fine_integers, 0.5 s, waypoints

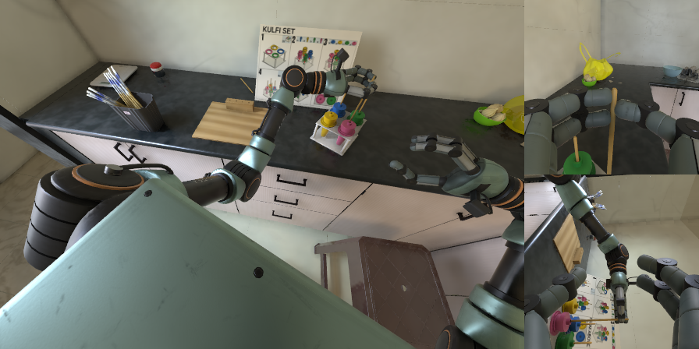R 479 -103 251, 0 100 0, 0 0 100, 52, tips 0 -35 146, 12 34 147, -12 34 147. L 701 25 266, 53 -85 0, -85 -53 -2, 1, tips 0 11 130, 12 -7 131, -12 -7 131. Base. Head 32 57. Camera 113 36 544, 46 29 -84, 53 -85 0
47866,-10321,25136,-31,-22233,-22187,5249,0,-3533,14569,1151,3423,14671,-1151,3429,14699,70060,2500,26637,16040,-9027,16225,88,0,1090,12959,1151,-710,13053,-1152,-706,13052,0,0,0,5570,9948

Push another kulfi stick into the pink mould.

47867,-10311,25137,-31,-22239,-22181,5287,0,-3556,14573,1152,3452,14676,-1152,3455,14703,70064,2490,25472,16033,-9019,16223,41,0,807,12787,1151,-521,12934,-1152,-536,12945,20,9,3,5562,9948
